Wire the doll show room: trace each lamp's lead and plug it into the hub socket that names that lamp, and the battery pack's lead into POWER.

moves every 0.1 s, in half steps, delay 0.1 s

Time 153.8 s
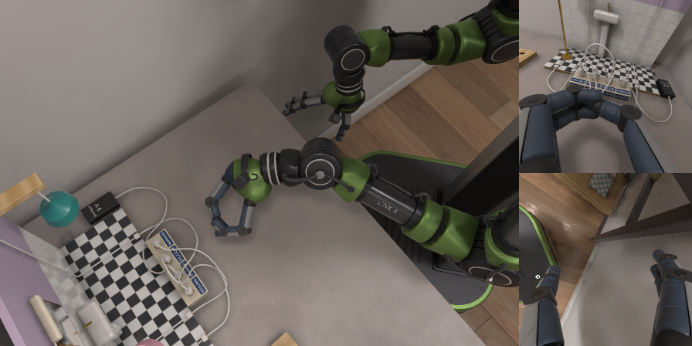C566 R527747396454588492415459532126t500425646i512574647m488574647e622699423 L470700318431536437430489570000t500475628i512488620m488487620e599699306

L480484470536496490500
L478488470536496488500
L478492470536498488500
L476496470536498488500
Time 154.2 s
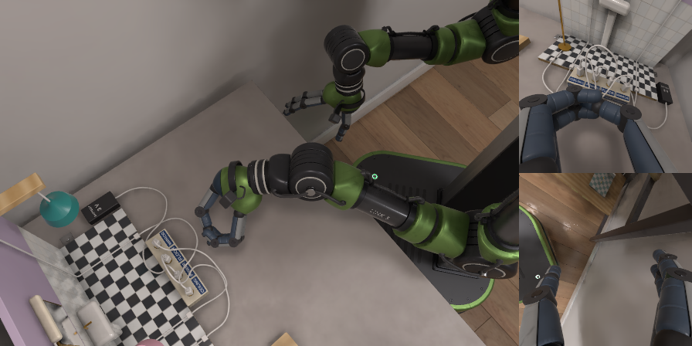C566 R527747396454588492415459532126t500425646i512574647m488574647e622699423 L467699313435552444428480566000t500475628i512488620m488487620e595700309

L474496474538498490500
L474498476536498490500
L474502478536498490500
L476506482534498490500
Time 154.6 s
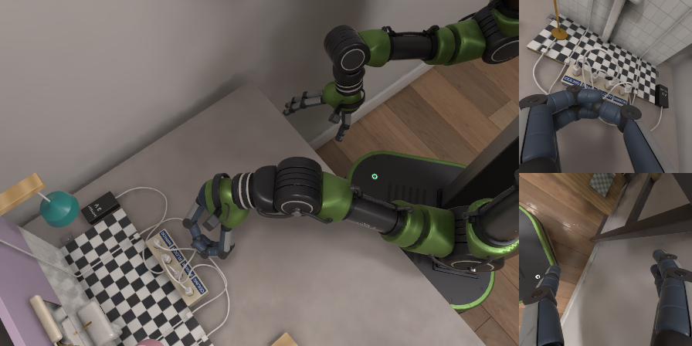C566 R527747396454588492415459532126t500425646i512574647m488574647e622699423 L462699309440567457425471560000t500475628i512488620m488487620e588701312

L478506484532498490500
L480506486530498490500
L482506488526498492500
L484506492524498492500
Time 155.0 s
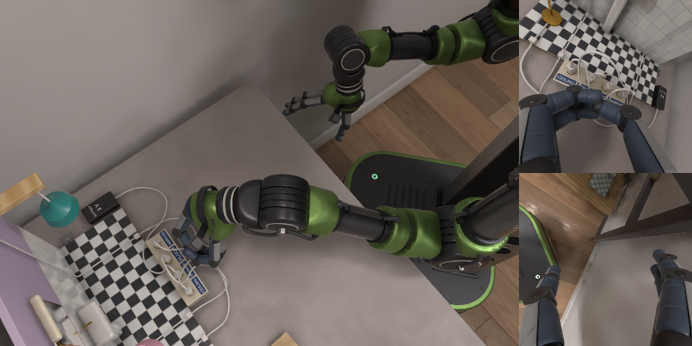C566 R527747396454588492415459532126t500425646i512574647m488574647e622699423 L459701307444576468423466554000t500475628i512488620m488487620e583701313

L486508494522498494500
L488506496518498494500
hold
hold
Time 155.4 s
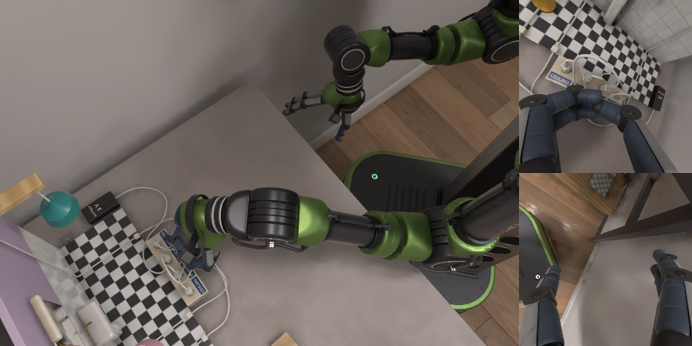C566 R527747396454588492415459532126t500425646i512574647m488574647e622699423 L456703306447582476421463549000t500475628i512488620m488487620e578700312

hold
hold
L498492508500502504500
L496484516498504506500
L492474526498508510500
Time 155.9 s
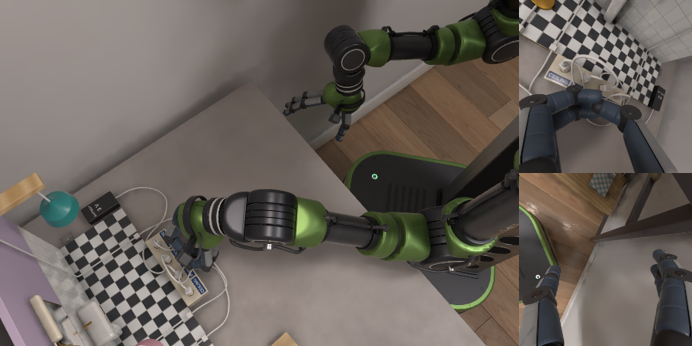C566 R527747396454588492415459532126t500425646i512574647m488574647e622699423 L456702307446581477422462549000t500475628i512488620m488487620e578700312

L488468530498510512500
L486464534498510512500
L484464534498510514500
L484464536498510514500
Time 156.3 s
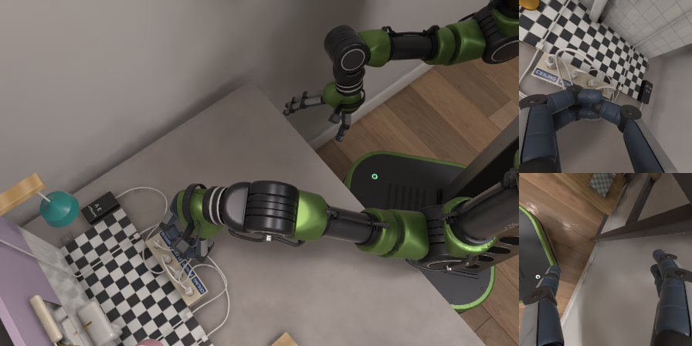C566 R527747396454588492415459532126t500425646i512574647m488574647e622699423 L454698312441578479426459553000t500475628i512488620m488487620e577700312

L486466534498512514500
L486468532498510512500
L488472526498510510500
L492480518
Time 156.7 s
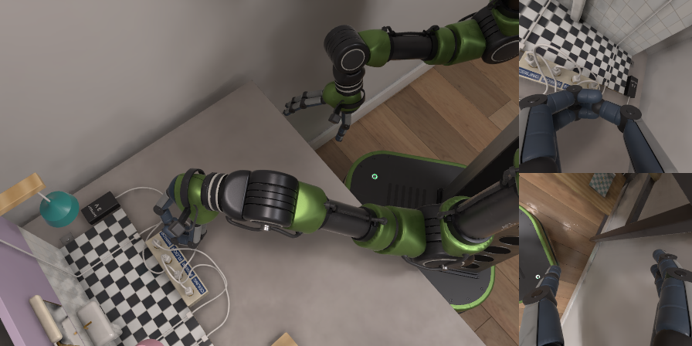C566 R527747396454588492415459532126t500425646i512574647m488574647e622699423 L451692317434573482433454558000t500475628i512488620m488487620e575700313

hold
hold
L502496502500500502500
hold
hold
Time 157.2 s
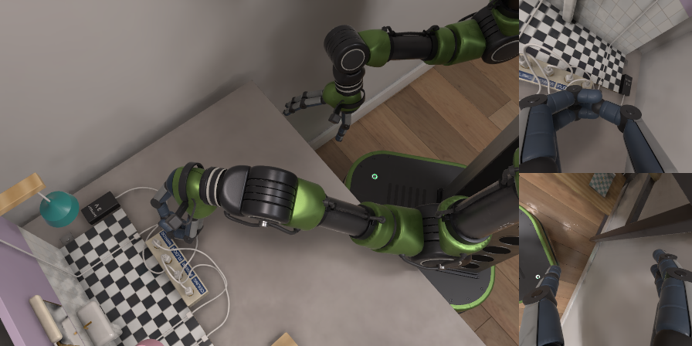C566 R527747396454588492415459532126t500425646i512574647m488574647e622699423 L450690319433572482435453559000t500475628i512488620m488487620e575700313

hold
Lt500518514m500501493
Lt500528519i500497501m500498501
Lt500553525i500481520m500481520
Lt500584522i500454528m500455528
Lt500593516i500441523m500441523
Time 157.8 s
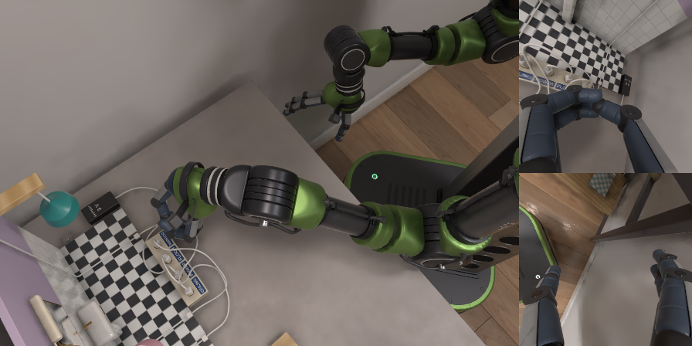C566 R527747396454588492415459532126t500425646i512574647m488574647e622699423 L450690319432572482435453559000t500477631i512488624m488488624e575700313

Lt500589511i500441515m500441515
Lt500546492i500471499m500471499
Li500488497m500488497
Lt500507497
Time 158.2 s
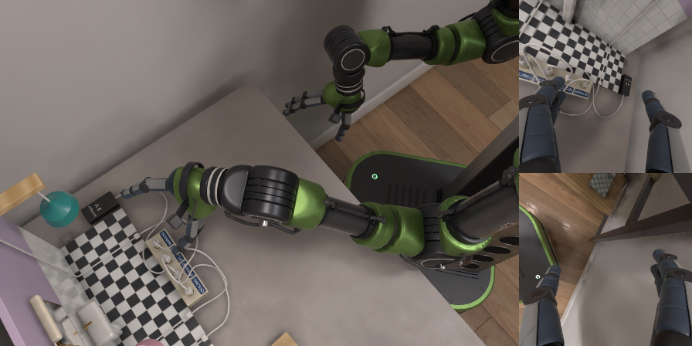C566 R527747396454588492415459532126t500425646i512574647m488574647e622699423 L450690319432572482435453559119t500568648i512433648m488433648e575700313

L502498498
L498498494
L494498488i500499500
L490500484
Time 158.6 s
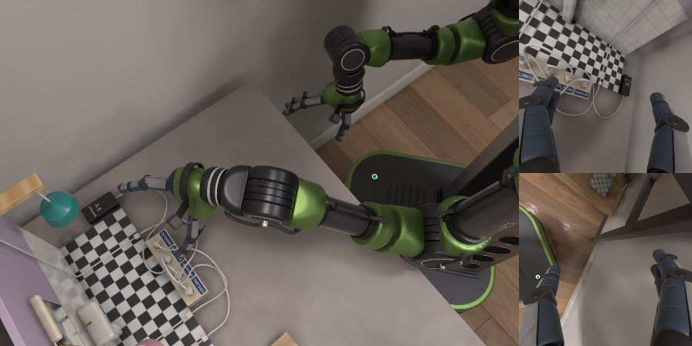C566 R527747396454588492415459532126t500425646i512574647m488574647e622699423 L450690318432572482435453559126t500575645i512427646m488427647e575700313

L488504482
L486508482
L484510484
L482512488
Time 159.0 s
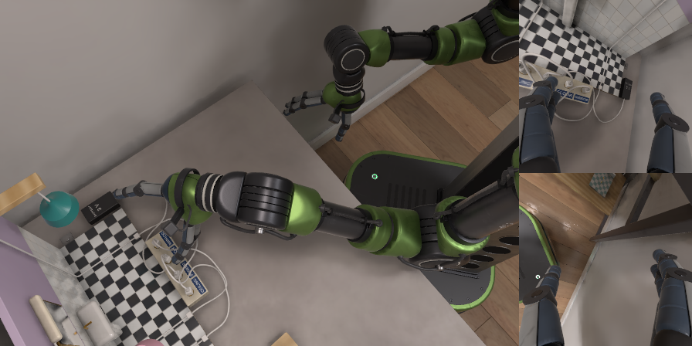C566 R527747396454588492415459532126t500425646i512574647m488574647e622699423 L448691316433572482435453559126t500575645i512426646m488427647e573700313

L484514492
L486516494
L490514496
hold
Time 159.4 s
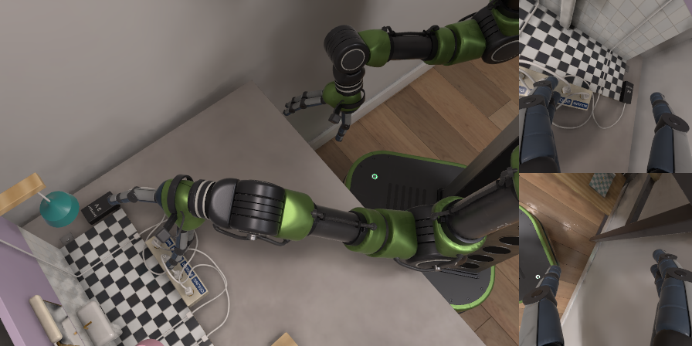C566 R527747396454588492415459532126t500425646i512574647m488574647e622699423 L445693314433572482435453559126t500575645i512426647m488427647e572700313

L498504498
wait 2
Li500499500
hold
L500498502
L496498504
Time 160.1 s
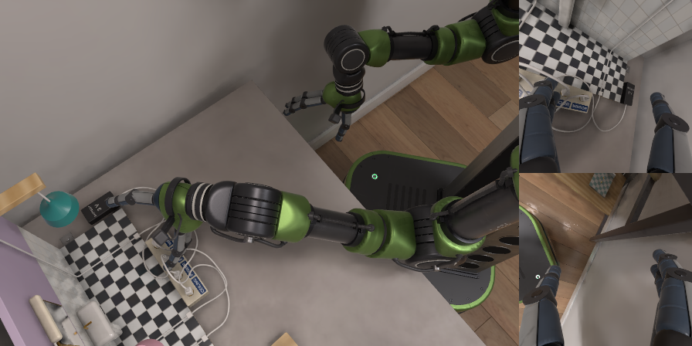C566 R527747396454588492415459532126t500425646i512574647m488574647e622699423 L444695314433572482435453559126t500575645i512426647m488427647e572700313

L492496508
L490496508
L490498510
L494500506
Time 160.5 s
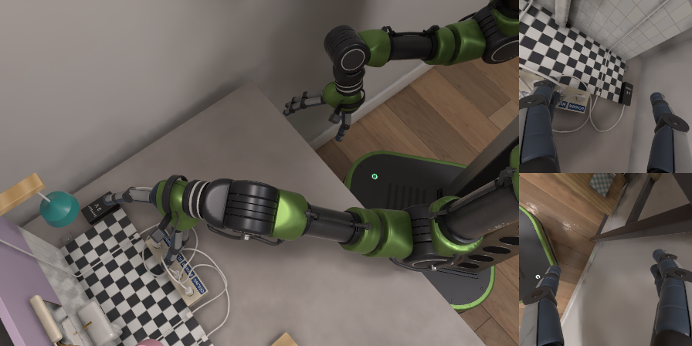C566 R527747396454588492415459532126t500425646i512574647m488574647e622699423 L443694315433572482435453559126t500575645i512426647m488427647e570699313

L498502504
hold
L502500500
hold
hold
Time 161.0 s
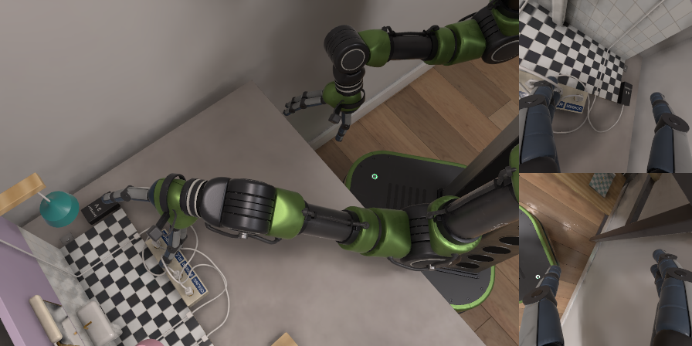C566 R527747396454588492415459532126t500425646i512574647m488574647e622699423 L442695316432572482435453559126t500575645i512426647m488426646e570699313

L502500500
L502504500
L504506500
L504508502
L504508500
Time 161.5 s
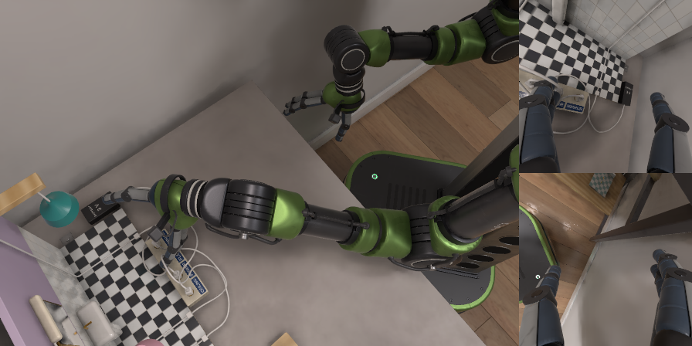C566 R527747396454588492415459532126t500425646i512574647m488574647e622699423 L442696316432572482435453559126t500575645i512426647m488427646e570699313

L502510500
Lm500499500
L500510500
hold
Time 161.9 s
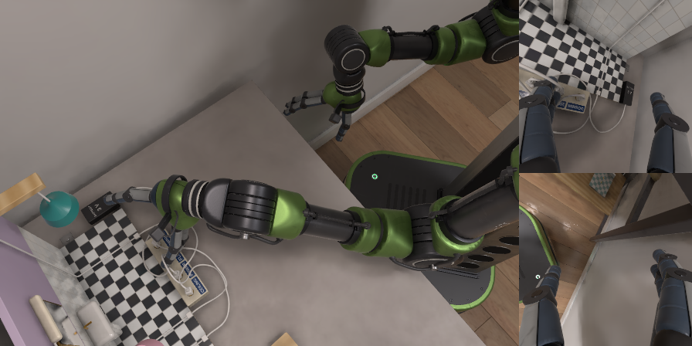C566 R528747396454588492415459532126t500425646i512574647m488574647e622699423 L443696316433572482435453559126t500575645i512426647m488427647e571699313

hold
hold
L500510498m500498500
L498514498
L498516498
